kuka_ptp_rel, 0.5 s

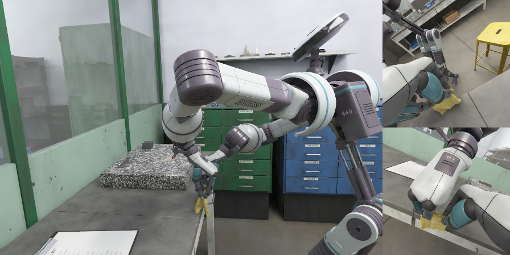R joints 85 -7 -93 113 25 -79 78, 343 429 921, -7 23 -97, 71 69 11, 0, tips 22 48 153, 26 69 155, 9 56 78. L joints 47 107 -53 130 114 -72 -117, 293 476 923, 6 12 -99, 71 69 13, 0, tips 22 -47 153, 25 -67 154, 9 -56 79. Torso joints 472. Camera -533 1104 1401, 80 -56 -19, -58 -81 -4

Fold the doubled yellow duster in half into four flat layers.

R: PTP_REL {A1 -6.18, A2 1.87, A3 -0.73, A4 0.93, A5 -9.41, A6 1.20, A7 -2.52}
R: GRIP(0.6)
L: PTP_REL {A1 -1.34, A2 -0.09, A3 -1.86, A4 2.57, A5 -7.24, A6 5.56, A7 3.82}
L: GRIP(0.5)
